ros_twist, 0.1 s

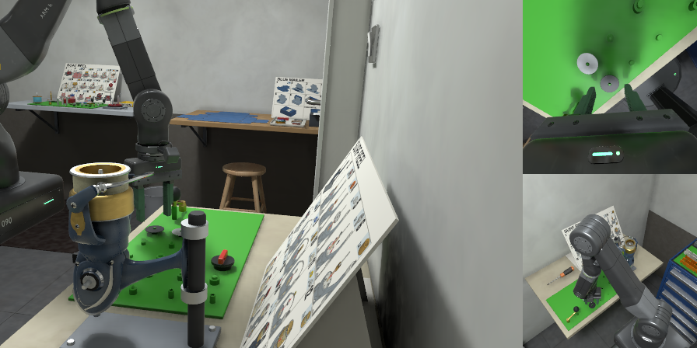R 400 84 48, 0 0 -100, -63 -77 0, 53. Base. Camera 747 -768 373, -13 96 -25, 99 15 5

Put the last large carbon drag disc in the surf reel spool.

twist: {linear: {x: -0.008, y: 0.003, z: -0.054}, angular: {x: 0.00, y: 0.00, z: 0.00}}
gripper: {position: 0.053}
cmd_vel: {linear: {x: 0.000, y: 0.000}, angular: {z: 0.00}}
